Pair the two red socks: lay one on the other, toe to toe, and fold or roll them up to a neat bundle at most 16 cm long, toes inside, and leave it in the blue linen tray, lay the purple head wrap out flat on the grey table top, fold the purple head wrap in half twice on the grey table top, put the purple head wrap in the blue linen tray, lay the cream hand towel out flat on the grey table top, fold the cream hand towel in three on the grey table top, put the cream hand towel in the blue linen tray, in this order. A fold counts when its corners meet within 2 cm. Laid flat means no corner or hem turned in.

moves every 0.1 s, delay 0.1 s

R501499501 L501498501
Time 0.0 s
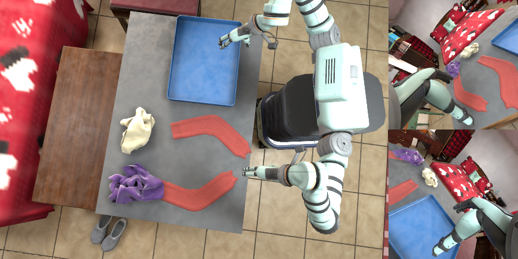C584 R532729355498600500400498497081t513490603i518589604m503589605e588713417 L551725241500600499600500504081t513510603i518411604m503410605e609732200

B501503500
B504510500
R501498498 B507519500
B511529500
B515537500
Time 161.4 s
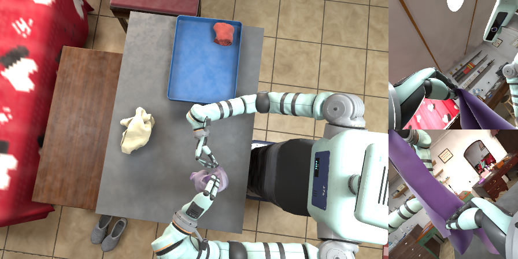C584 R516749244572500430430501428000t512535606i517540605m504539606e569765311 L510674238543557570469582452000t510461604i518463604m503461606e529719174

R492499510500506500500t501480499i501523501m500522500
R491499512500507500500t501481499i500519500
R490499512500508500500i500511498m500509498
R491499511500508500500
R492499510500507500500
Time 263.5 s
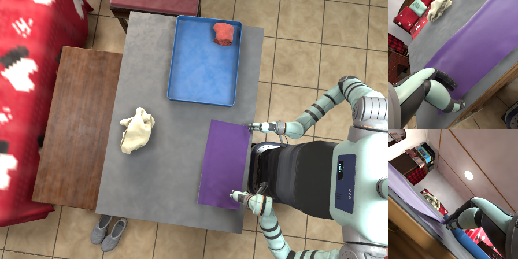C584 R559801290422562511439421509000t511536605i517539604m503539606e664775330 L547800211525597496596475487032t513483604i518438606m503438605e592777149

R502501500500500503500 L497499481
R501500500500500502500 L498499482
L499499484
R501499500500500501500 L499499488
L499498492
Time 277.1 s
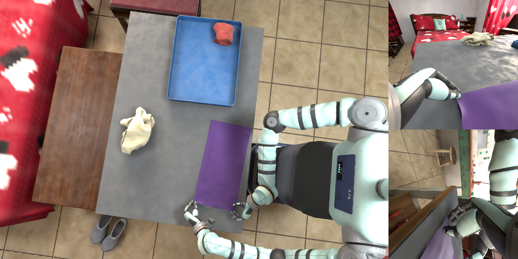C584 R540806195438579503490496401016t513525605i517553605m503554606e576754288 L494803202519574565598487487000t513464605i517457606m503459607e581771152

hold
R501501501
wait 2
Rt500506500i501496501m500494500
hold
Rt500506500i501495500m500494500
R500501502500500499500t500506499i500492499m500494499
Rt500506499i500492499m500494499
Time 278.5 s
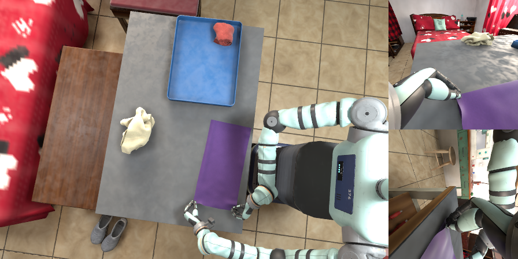C584 R540805195439579502491495401000t513536605i517545606m503541606e576754289 L494803202519574565598487487000t513464605i517457606m503459607e581771152

R501501502500500500500t501509497i499492497m501497498
R501501502t501515495i498489496m500494497
Rm500494498
hold
hold
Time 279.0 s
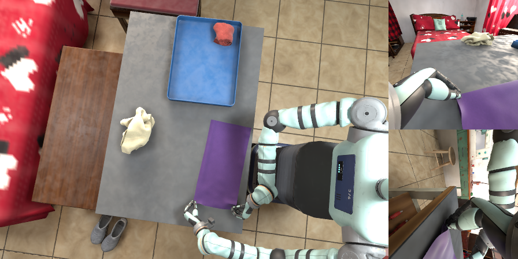C584 R540806195439579501491494401000t511536605i517541605m503539605e577754289 L494803202519574565598487487000t513464605i517457606m503459607e581771152

hold
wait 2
R500497502499500501500 L501496501499500500500
R500494502498500501500 L502494503497500500500
R501490502496500501500 L502492504496499501500
R502488503495500501500 L503489505494499501500
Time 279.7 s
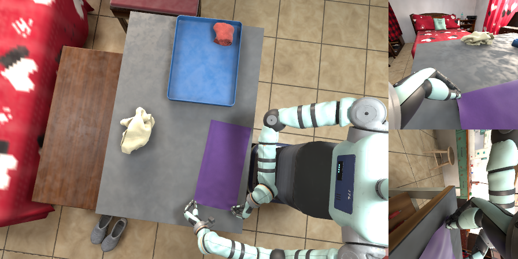C584 R540804195438579500491492401000t511536605i517541605m503538606e577754290 L494802202518576563598487487000t513464605i517457606m503459607e581771151

R502488505493500502500 L503488506493500501500
R502488506492500502500 L503488507493500501500
R502490506492500501500t501501499i501500500m501503499 L503488507492501501500
R501491506493500501500 L502489506492501501500
R501493505494500501500 L501492504494500500500
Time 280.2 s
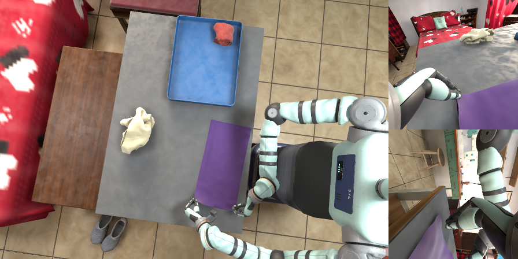C584 R540798197437577489491479403000t512535606i517542605m503540605e579757297 L495797205517584552599487489000t513464605i517457606m503459607e579770151

R501495503496500501500m500501500 L501494503497500500500
Rt501505498i500498499m500499500 L501496502498500501500
Rt501506498i500497499m500499500
hold
Rt501507498
Rt501506498
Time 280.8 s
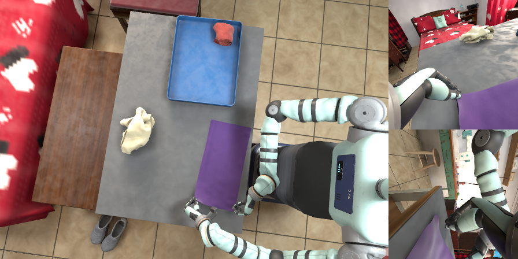C584 R540797198436575486491474404000t512535605i518542605m504541605e580758300 L495795206516586548599487490000t513464605i517457606m503459607e578769152

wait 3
Rt501506498i499497499
hold
hold
Rt501507498m500499499
hold
hold
R500497500503500499500t501505499i500498499m500501500 L501496501
R499496499507499497500t501495500i500507501m500509501 L502494502499500500500
R498495498512499496500t501482500i501518501m500516501 L503492502498500500500
R496494496515500495500t501481500i500521501m500518500 L503490503497500500500
R495494496516500493500t500482500i500515499m500517500 L503489503496500501500
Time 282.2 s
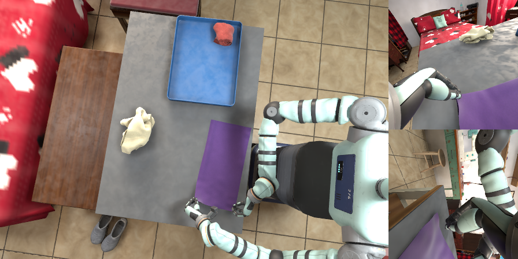C584 R539796198439579493491485402004t512531605i518547607m504548606e576752296 L495794206516587546599487490000t513464605i517457606m503459607e577768151

R495495496516500493500i500511498e483467474 L504489503496501501500
R495496496516500493500i500506499 L504489504497501500500
R494496496515501493500 L504488504497500500500
R493497496515502493500 L504487504496500501500
R493499496515503492500 L505487504495500501500
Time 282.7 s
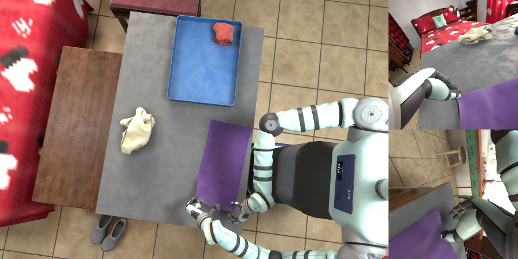C584 R536796196449584519491516402039t512514605i518565605m503565606e568736282 L497788208516590540599487491000t513464605i517457606m503459607e576767151

R493500496513504492500 L506488504495500500500
R494501496512504493500e505488468 L505489503496500500500
R495501497509503495500 L504490502
R497499499505502497500e504492482 L503493502498500500500
R499498500502501499500
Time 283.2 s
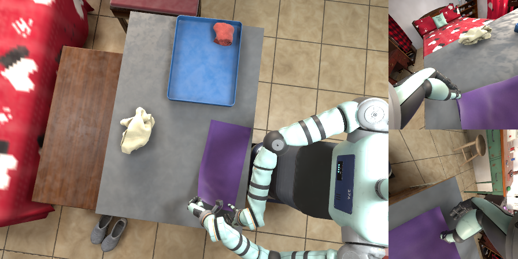C584 R532797195462582542489541409040t512514605i518566606m503565606e570730265 L499783209515593534599487492000t513464606i517457605m503460607e573765152

hold
hold
hold
R499499501500499503500 L501498500504500499500
R496500502500497506500 L501498499508500497500
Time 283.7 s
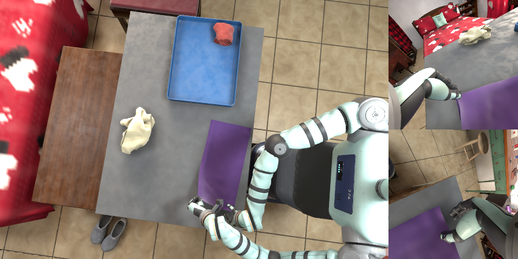C584 R531797195463582544488543410040t512514605i518566606m503565606e570728263 L499782209515593533599487492000t513464606i517457605m503460607e573764152

R492502503500496509500 L501499499511500494500
R490504503500495511500 L500499499513500493500
R489505503500495511500 L500499499513500493500
R488505504500496509500 L501499499510500494500
R490506507 L501499500506500497500
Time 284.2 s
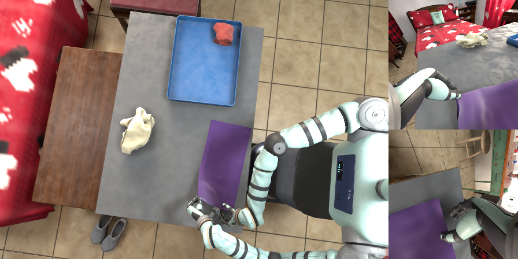C584 R526799195447574541488541410040t512514605i518566606m503565606e570729264 L499783209524582551597478488000t513464605i517457606m503459607e574765151

R493507511
R497504514499500501500
R500501516
R504500516
R505499515
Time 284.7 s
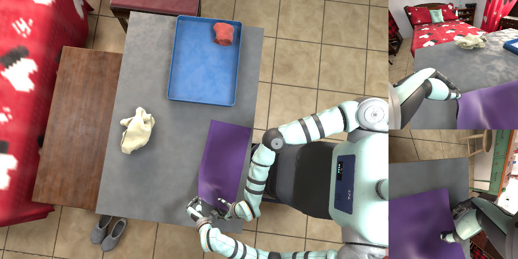C584 R521802201443572539488540409040t512514605i518566606m503565606e569731269 L499783209527579555596476487000t513464605i517457606m503459607e575765151

R505499512
R504499508
hold
R502498501
hold
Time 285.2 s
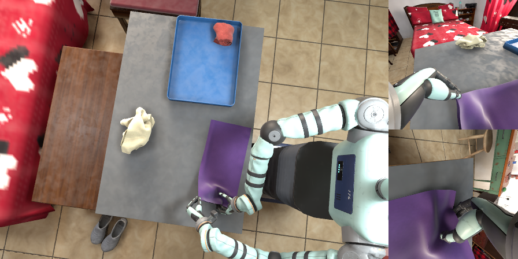C584 R523802206443572539488540409040t512514605i518566606m503565606e567730275 L499783209527579555596477487000t513464605i517457606m503459607e575765151

hold
hold
R501495501501500498500
R500492500502501496500
R500489499503503494500
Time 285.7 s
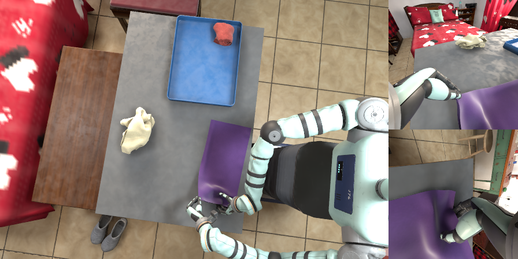C584 R523802206444573540488541409040t512514605i518566606m503565606e567730275 L499783209527579555596476487000t513464605i517457606m503459607e575765151

R502488499503504492500
R506490498503504491500
R509492497503504491500
R511495497502503493500
R511497498500503496500
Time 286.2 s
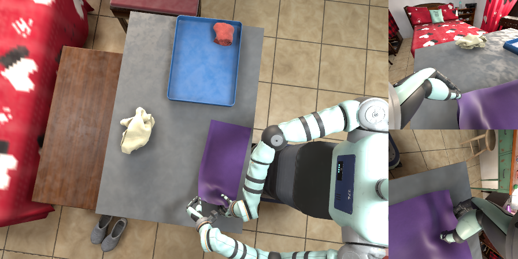C584 R526798205458577547489548413040t512514605i518566606m503565606e568727270 L499783209527579555596476487000t513464605i517457606m503459607e575765151

R511498499499502498500
R510498499500501498500
R508499500500501499500
R506499500
R504498500
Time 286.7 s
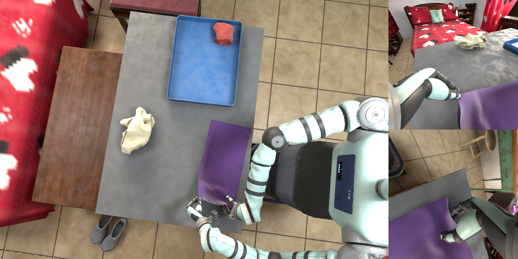C584 R531798204464579549489548413040t512514605i518566606m503565606e568726269 L499783209527579555596477487000t513464605i517457606m503459607e575765151

hold
hold
hold
hold
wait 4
R500499498
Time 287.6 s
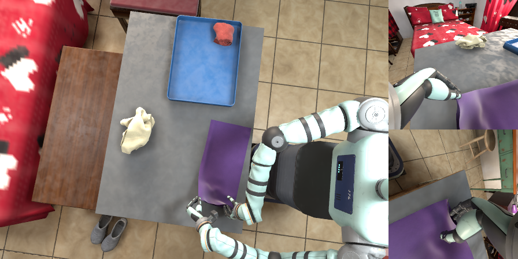C584 R531798204464579549488548413040t512514605i518566606m503565606e568726269 L499783209527579555596477487000t513464605i517457606m503459607e575765151

R498499494500499501500 L502497502
R497500490500498502500 L502496502
R495500489500498504500 L502496502
R493500489501498505500 L502493504
R492500489501498505500 L503490506
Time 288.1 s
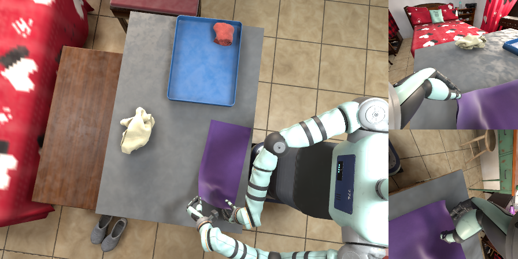C584 R529798199460578548489548413040t512514605i518566606m503565606e570727264 L499782209527579555596476487000t513464605i517457606m503459607e575765151

R491501492501497505500 L504488507e496498505
R490502496502496505500 L504486507
R491503499502496505500 L504486508
R492503501502497505500 L505487508
R494502502501498504500 L504490506500500499500
